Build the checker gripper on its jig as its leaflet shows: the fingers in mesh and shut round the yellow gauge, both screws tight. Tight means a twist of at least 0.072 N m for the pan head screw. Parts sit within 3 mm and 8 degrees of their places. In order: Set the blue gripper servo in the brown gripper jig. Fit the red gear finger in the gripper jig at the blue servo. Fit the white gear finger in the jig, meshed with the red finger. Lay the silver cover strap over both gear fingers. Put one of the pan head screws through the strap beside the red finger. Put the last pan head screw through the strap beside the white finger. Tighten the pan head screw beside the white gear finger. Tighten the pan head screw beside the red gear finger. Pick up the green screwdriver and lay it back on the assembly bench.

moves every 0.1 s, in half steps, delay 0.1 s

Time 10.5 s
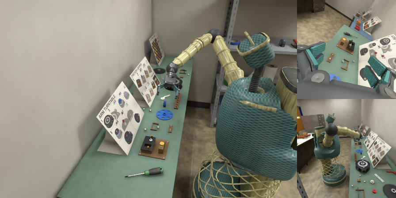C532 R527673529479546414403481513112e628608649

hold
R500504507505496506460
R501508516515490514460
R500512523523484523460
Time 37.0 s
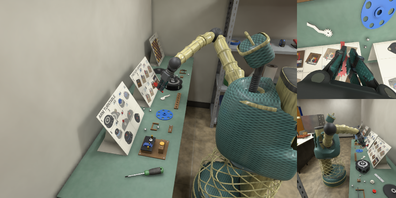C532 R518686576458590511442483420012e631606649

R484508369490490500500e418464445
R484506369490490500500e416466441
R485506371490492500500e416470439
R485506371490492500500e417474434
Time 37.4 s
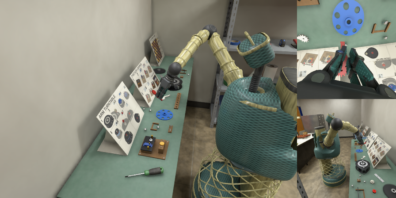C532 R515687549457590503447478418012e614598637

R484508369488490499500e418478430
R484506369488490499500e418482425
R484506369490492500500e420484424
R484506369490492500500e421488419
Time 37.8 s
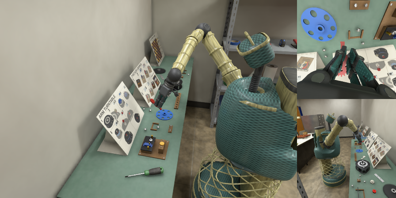C532 R512687521457590494452472417012e597592622

R484506369491492498500e422492418
R484506369491492496500e423498416
R485508371490492490500e422508418
R487508375492492474500e411532425
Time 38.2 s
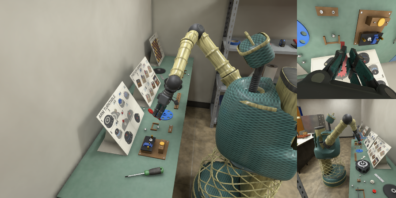C532 R509688494459590487456468416012e581589604

R488508380493492457500e396562431
R489510386495492444500e388582430
R492512391498490440500e388590420
R495518398500490444500e401586412
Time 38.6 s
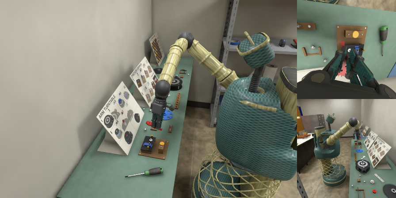C532 R507690470491598482453480414012e561599589

R495526411499492454500e418578413
R496536432500494470500e442562431
R498542456501496483500e461548453
R500536477e477532475
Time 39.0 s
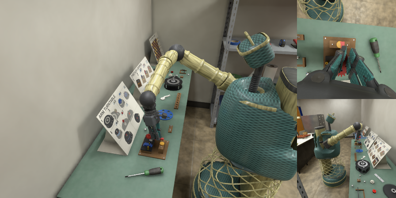C532 R506696454520597484454495412012e544615572

R499526492500500497500
R500514497
hold
hold
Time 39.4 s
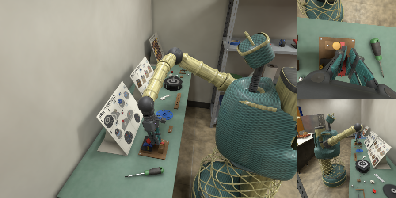C532 R505701452522596484454496411011e541619568

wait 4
R499502502
hold
hold
hold
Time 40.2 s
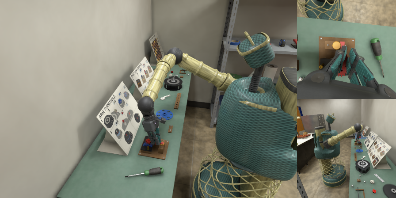C532 R505701452522596484454496411011e541619568

hold
R503504500500502500500
R503508500503502500500
R503508500503502500500
R501508498
R500506500
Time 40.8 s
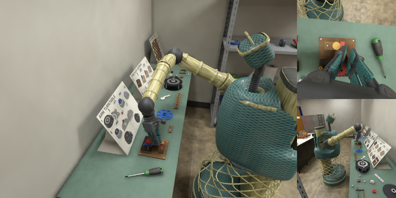C532 R506702452522596484453497412011e541619568

R500504500
R500504500
hold
R500504500
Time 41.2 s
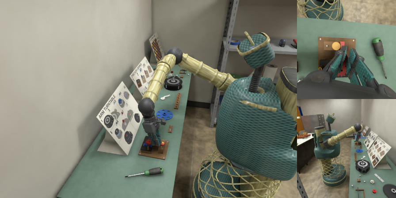C532 R506703452522596484453497412011e541619567

R500506500
R500506500
R500504500
R500504500
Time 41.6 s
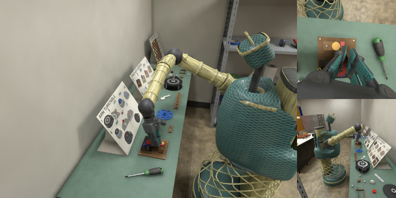C532 R506704452522596484453497412011e541620567

R500508500
R500510500
R500500500
hold
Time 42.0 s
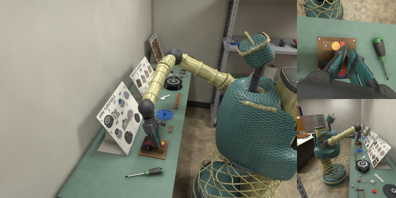C532 R506706452523596484452497412012e540620567

hold
hold
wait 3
R500502500
R500504500
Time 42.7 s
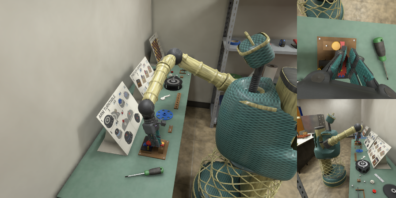C532 R506705452522596484452497412012e540620567

R500506500
R500510500
R500510500
R502506501
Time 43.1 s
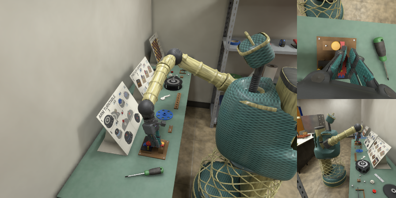C532 R506706452522596484452497412012e540620567

R500500500
hold
hold
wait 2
R500500500500500500510
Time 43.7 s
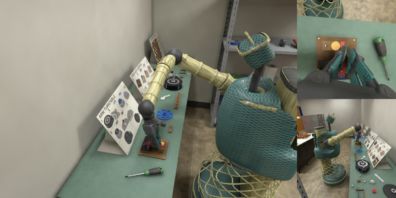C532 R506707452522596484452497412011e540620567

R500500500500500500507
hold
hold
R501492498
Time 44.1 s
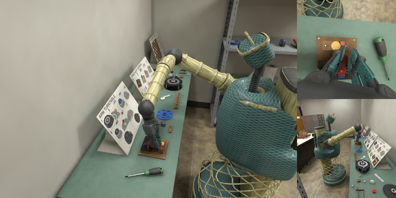C532 R506707452522596484452497412019e540620567

R500476500
R502460511499498502509
R505456536498494509500e523476543
R508464566497490520500e540466573
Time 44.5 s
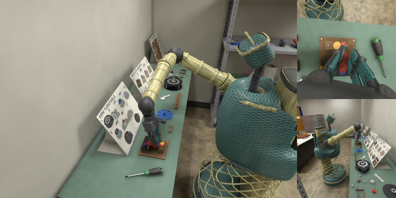C532 R506700455520597484454495411028e543616571

R511480591495486539500e562448597
R514492601496484555500e583434606
R514496601501482561500e593428593
R512496600505480559500e596430575
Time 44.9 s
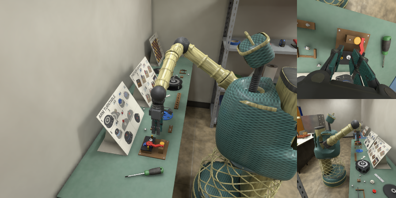C532 R508697473491598482467480408028e554607587

R511496604512478554500e594438569
R515498612517476543500e587458571
R518498619522472524500e579482578
R518500625524470511500e574500581
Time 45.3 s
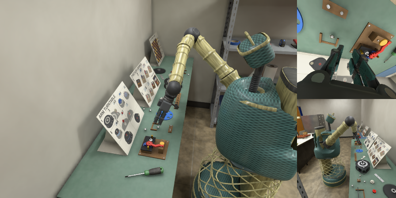C532 R511697497459590486492481402028e574595603

R517500626526470505500e571510584
R518500625529468502500e572516580
R518500625530468500500e575518577
R518500625530468500500e578520572
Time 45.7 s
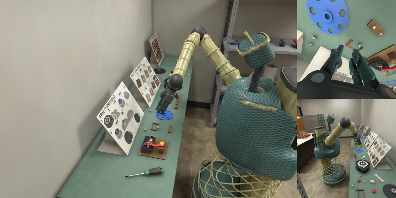C532 R515697523458590493516500401028e591597622

R518500625530468500500e581524569
R517500626530468497500e583528566
R517500626528470496500e584530561
R518500625530470493500e579530555
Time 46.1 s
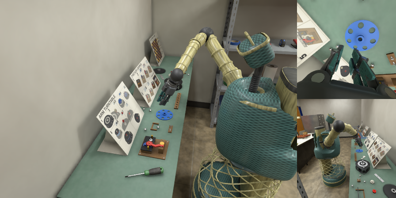C532 R519697551458591501539520410028e609603638

R518500625531470486500e570526543
R516502621532474474500e548516526
R516500611533480460500e513496500
R517500601531484446500e480480480
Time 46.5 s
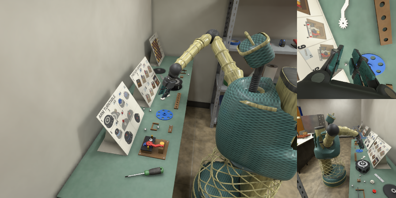C532 R524697577468594513561531427028e625609649

R516500595530486437500e456476472
R517506593526488437500e447480470
R516514588519490442500e450492477
R513522575512490454500e457504487
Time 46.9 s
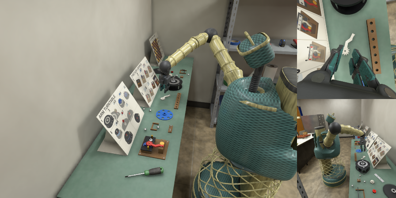C532 R528698597507595529578513439028e620606645

R509534557509492469500e468512496
R506540535505494481500e474516501
R502534514
R499520502
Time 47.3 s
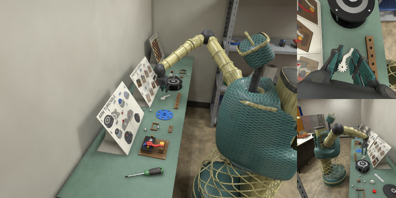C532 R530706608524591534583500444028e613609644

R500508497
hold
R500500500
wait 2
R500506497
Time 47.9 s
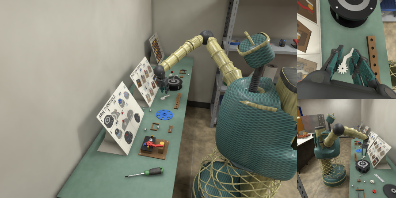C532 R530708608524591535583500444028e612609644

R501516496
R502526494
R502532494
R502532494e485516504
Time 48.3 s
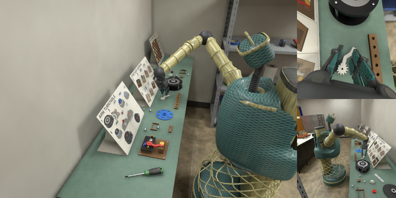C532 R530713607524591535583500444028e609610644

R501528496500500500491e488516503
R500520497e492510501
R500512497
R500504500
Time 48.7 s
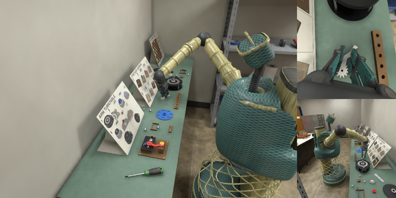C532 R530717607524591535583500444019e608613644

R500502500
hold
R501500498500500500481
hold
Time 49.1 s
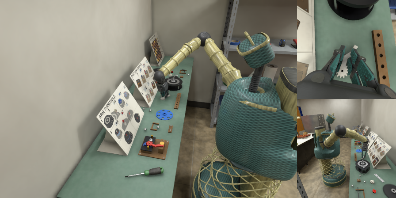C532 R530718607524591535583500444018e607613644

R500498500
hold
hold
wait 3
R500482497
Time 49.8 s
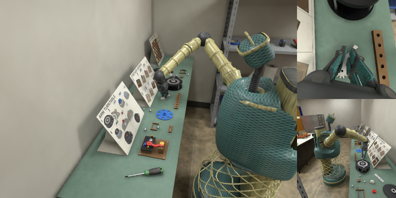C532 R530718607524591535583500444011e607613644

R500462497500500503500
R499436492499502512500e538480503
R496420482497506523500e559480512
R492418461490506540500e574486518
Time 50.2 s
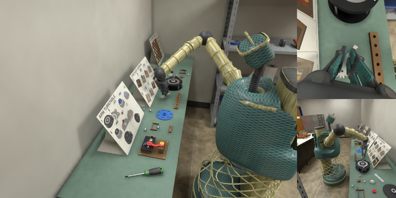C532 R530710606521592534582503443011e612610644

R486428442484506554500e582496525
R485448424481506558500e573506526
R482468411477506560500e556518525
R480484397474508553500e529516517
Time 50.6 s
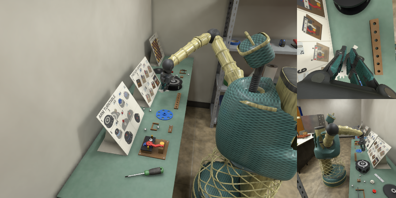C532 R527694592483596523572528437011e630609650

R482494388472512544500e498506503
R481500380472516527500e462486481
R480502374475518513500e432468461
R478502373476518505500e417462447
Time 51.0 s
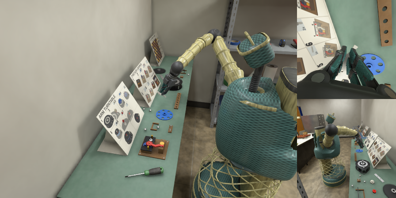C532 R523693571460591511558534426011e626608648

R480502374476520502500e415464443
R482504375476520502500e414468437
R480502374476520502500e415470433
R481502373477520500500e416474429
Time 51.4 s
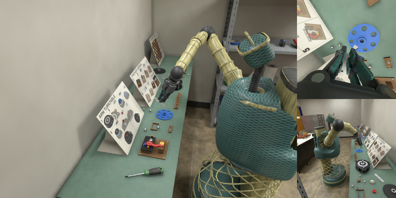C532 R519693545458591502545522413011e609599635

R481502373477520500500e418480425
R481502373476520499500e421482422
R480502374478520496500e422486421
R482504378482518481500e416498416
